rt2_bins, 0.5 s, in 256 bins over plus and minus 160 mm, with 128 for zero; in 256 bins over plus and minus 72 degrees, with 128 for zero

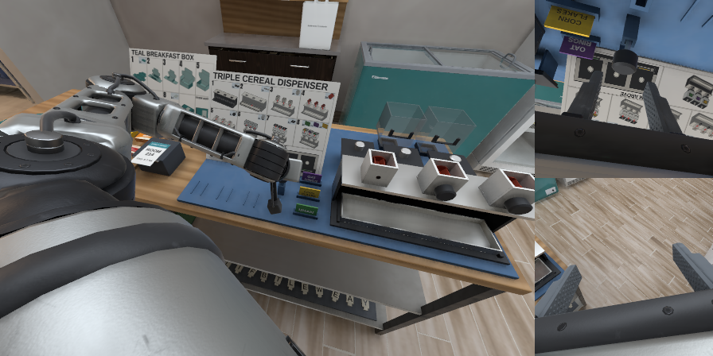R 414 -356 462, 77 -36 -53, -18 -92 36, 110. L 402 310 130, 58 33 -74, -49 87 0, 50. Base. Head 45 46. Camera 97 57 512, 49 49 -72, 71 -71 0

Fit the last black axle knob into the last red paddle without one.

0 128 128 128 128 128 128 0 130 129 122 128 128 128 140 128 128 128 128 128
